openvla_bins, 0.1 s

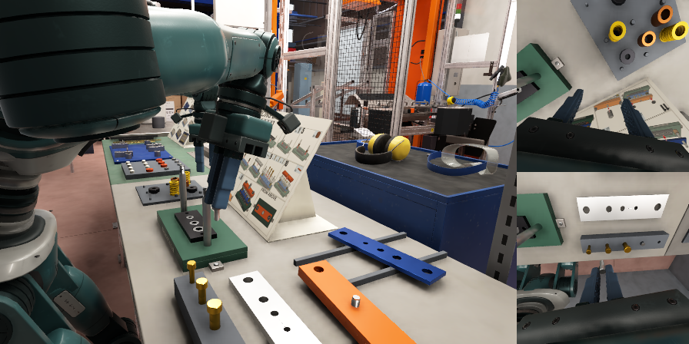R -59 37 473, -25 97 7, 60 21 -77, 11. L -148 -21 954, -1 97 26, 32 -24 92, 67. Base. Camera 337, 1 -97 -25

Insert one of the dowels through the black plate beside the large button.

123 118 144 128 116 124 0 128 128 128 128 128 128 155 128 128 128
